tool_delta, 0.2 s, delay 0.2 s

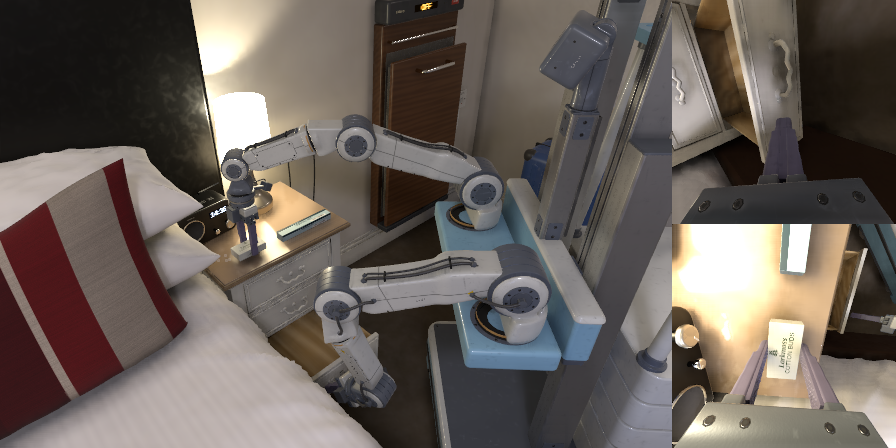R -252 748 1026, 0 100 0, 66 0 -75, 43. L -41 1079 818, -48 69 54, 45 72 -53, 0. Camera 1155, -1 55 83, 100 2 0

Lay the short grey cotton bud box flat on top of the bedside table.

R500499508500500500493 L500494507500501499500
